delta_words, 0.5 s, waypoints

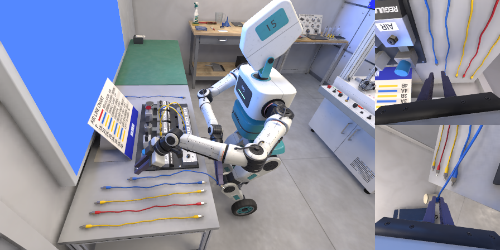R 198 785 504, 6 49 -87, -13 87 48, 12. L -184 723 520, -63 78 -3, 16 9 -98, 23. Base. Camera 816, 4 65 76, 100 -6 0

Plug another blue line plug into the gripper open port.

R right 0 tipaway 0 close 12 L left 25 down 12 away 3 tipnear 5 cw 9 tipleft 6 B500500500
